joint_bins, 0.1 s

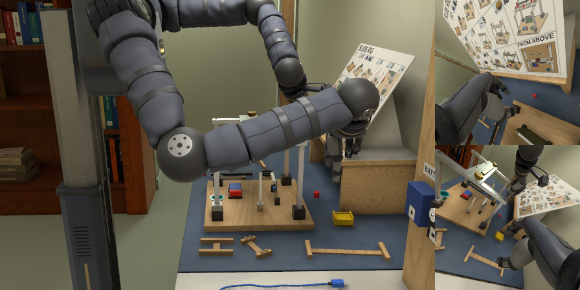R joints 26 40 -11 89 85 -90 -65, 509 -271 1033, 3 14 -99, 17 97 14, 56, tips 15 11 125, 24 82 126, 7 82 125, -10 40 66, -21 39 59. L joints 93 0 -119 87 71 -92 134, 515 22 1018, -7 10 -99, -70 -72 -2, 19, tips 15 -23 125, 15 -70 125, 6 -44 74, -10 -40 66, -22 -39 60. Torso joints 850. Base. Camera 251 -1112 1362, 1 95 -30, 100 -2 -2

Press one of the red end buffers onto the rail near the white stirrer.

128 128 128 127 128 128 127 150 128 128 128 128 128 128 128 128 128 128 128 128 128 128 128 120 128 129 124 121 128 128 51 128 128 128 128 128 128 128 128 128 128 128 128 128 128 128 129 128 128 128
